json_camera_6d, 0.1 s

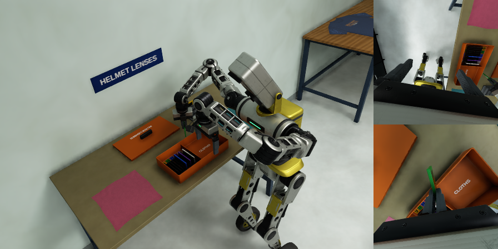R -14 11 1751, 9 75 66, 99 -13 1, 5. L 85 80 1227, 11 79 61, -54 -47 70, 110. Base. Camera 1215, -11 -79 -61
{"right": {"position": [-0.014, 0.011, 1.751], "rotation": [-0.092, -0.651, 0.754, 0.992, -0.129, 0.010], "gripper": 0.005}, "left": {"position": [0.085, 0.080, 1.227], "rotation": [-0.837, 0.402, -0.370, -0.536, -0.466, 0.704], "gripper": 0.110}, "base": [0.000, 0.000, 0.000]}

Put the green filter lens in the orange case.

{"right": {"position": [-0.030, 0.045, 1.709], "rotation": [-0.254, -0.625, 0.738, 0.964, -0.223, 0.144], "gripper": 0.000}, "left": {"position": [0.085, 0.080, 1.227], "rotation": [-0.837, 0.403, -0.370, -0.535, -0.466, 0.704], "gripper": 0.110}, "base": [0.000, 0.000, 0.000]}
